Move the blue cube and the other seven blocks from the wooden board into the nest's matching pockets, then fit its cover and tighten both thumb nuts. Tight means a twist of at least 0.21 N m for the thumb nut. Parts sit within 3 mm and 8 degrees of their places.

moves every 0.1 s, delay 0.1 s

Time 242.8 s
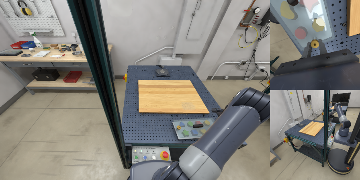C544 R650682343500600500515500599026e597572303 E500543

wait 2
R499500500500500500500
hold
R499500500500503500500
R499500500500507500500
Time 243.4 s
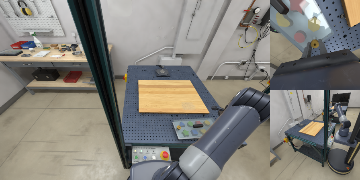C544 R650682344500600500531500595026e597572304 E500543

R499500500500514500500
R499500500500521500500
R499500500500525500500
R499500500500526500500
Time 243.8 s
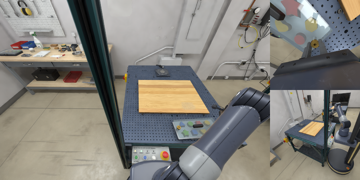C544 R650682344500600500550500587026e597572304 E500543

R499500500500526500500
R499500500500525500500
R499499500500519500500
R499499500500513500500
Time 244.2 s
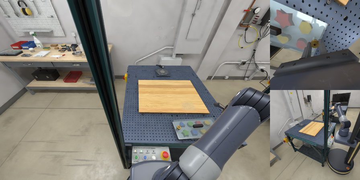C544 R650682344500600500578500562026e597572304 E500543

R499499500500497500500
R500499499500493500500
hold
R500499499
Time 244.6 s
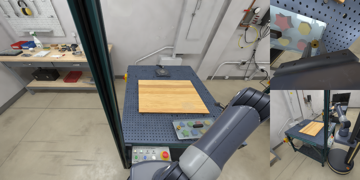C544 R650682344500600500580500560027e597572303 E500543

hold
R500499499500501500500
R500499499500507500500
R500499499500512500500
R500499499500509500500
hold
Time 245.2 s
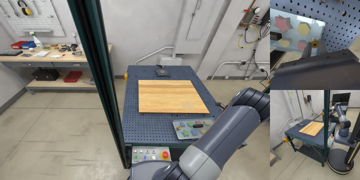C544 R650682343500600500585500553027e597572303 E500543

hold
R499499500500501500517
hold
hold
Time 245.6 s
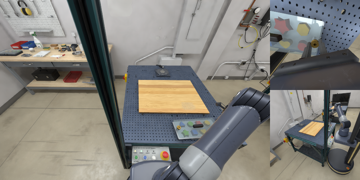C544 R650682343500600499586500551029e597572303 E500543

hold
R499498499
R499490499
R497480497500500499526
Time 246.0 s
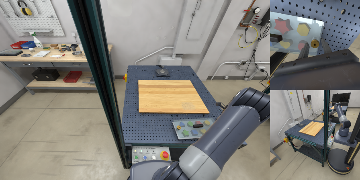C544 R650682343500600499586500550044e597572303 E500543

R493470494
R486466490
R477468483
R469470477
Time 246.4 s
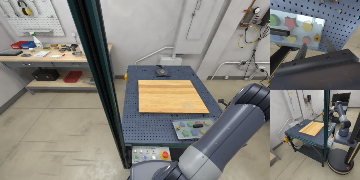C544 R647671341501600500586499550065e592563300 E500543

R465475474
R465479473
R467483475
R471486478
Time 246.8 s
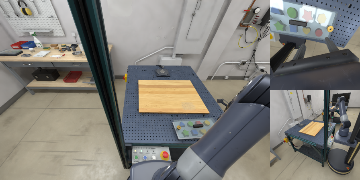C544 R632660330501600500586499550070e580549291 E500543

R478490483
R485493488
R492496494
hold
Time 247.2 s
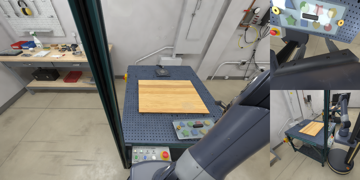C544 R623655323501600500586499550070e572542284 E500543

hold
hold
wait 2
R501500499
hold
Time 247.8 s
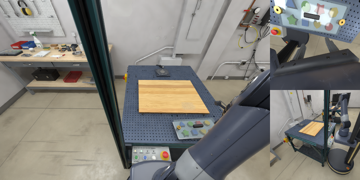C544 R622655323501600499586500550070e571542284 E500543

hold
R499500500
hold
hold
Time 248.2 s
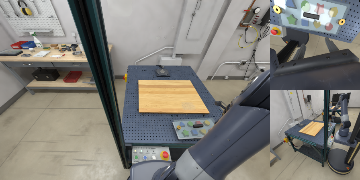C544 R622655322501600499586500550070e571542284 E500543

hold
hold
hold
hold
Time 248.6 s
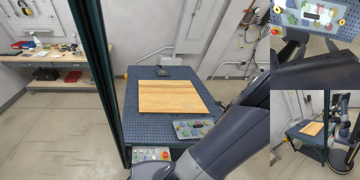C544 R622655323501600499586500550070e571542284 E500543

done
